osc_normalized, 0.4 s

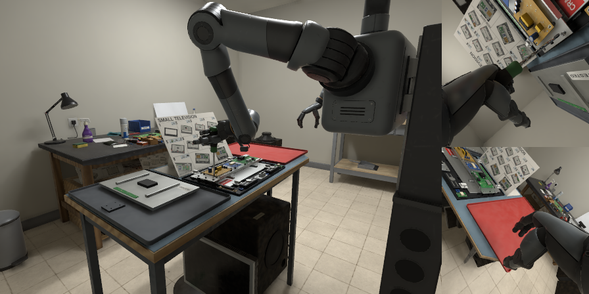R 447 -535 184, 0 1 -100, 86 51 0, 63, tips 16 7 123, 27 86 125, 6 86 125, -16 86 121. L 557 225 188, 56 80 -22, -76 60 25, 29, tips 17 6 124, 24 -40 68, 6 -39 65, -13 -38 60. Base. Camera -131 809 370, 67 -71 -22, -73 -69 -1

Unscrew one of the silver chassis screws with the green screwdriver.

[0.000, 0.000, 0.000, 0.000, 0.000, 0.000, -0.29, 0.000, 0.000, 0.000, 0.000, 0.000, 0.000, 0.000, 0.000, 0.000, 0.000, 0.000, 0.000, 0.060, -0.053, -0.010, 0.003, -0.002, -0.346, 0.37, 0.000, 0.000, 0.000, 0.000, 0.000, 0.000, 0.000, -0.012, 0.032, 0.000, 0.013, -0.010, 0.000, 0.000, 0.000]
